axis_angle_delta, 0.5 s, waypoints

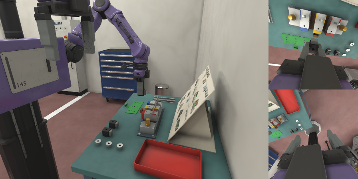R 478 -105 424, 0 0 -100, 0 -100 0, 94. L 424 357 157, 0 0 -100, 18 -98 0, 29. Base. Camera 773 -366 468, -44 82 -35, 88 47 -2

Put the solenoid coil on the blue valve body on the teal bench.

right position: 0.0 0.0 0.0; rotation: 0.16 -0.99 -0.04 0.1
left position: -8.4 -6.9 -3.5; rotation: -0.81 0.58 -0.06 0.2; gripper: 2.3
base: 0.0 0.0 0.0
